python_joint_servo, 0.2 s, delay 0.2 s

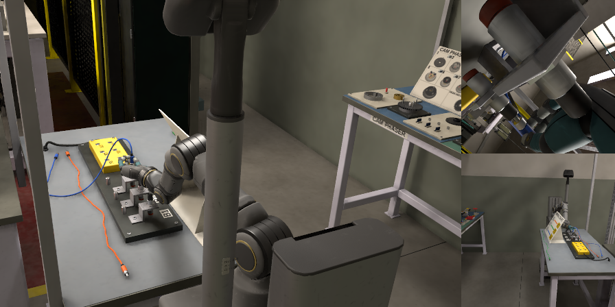R joints -17 59 -16 83 -12 -59 -68, 730 92 1004, 96 -29 5, 29 96 7, 7, tips 12 29 105, 17 48 106, 3 49 105. Torso joints 588. Base. Camera -624 437 1702, 80 -41 -43, -44 -90 5
arm.servo_j([-0.291, 1.036, -0.271, 1.444, -0.207, -1.029, -1.187])
arm.gripper.move(0.007)
arm.move_thumb(0.012, 0.029, 0.105)
arm.move_index(0.017, 0.048, 0.106)
arm.move_middle(0.003, 0.049, 0.105)
torso.move(0.588)
base.move(0.000, 0.000, 0.000)

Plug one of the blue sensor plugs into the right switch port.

arm.servo_j([-0.291, 1.040, -0.270, 1.445, -0.207, -1.030, -1.188])
arm.gripper.move(0.000)
arm.move_thumb(0.014, 0.040, 0.101)
arm.move_index(0.017, 0.039, 0.103)
arm.move_middle(0.003, 0.047, 0.104)
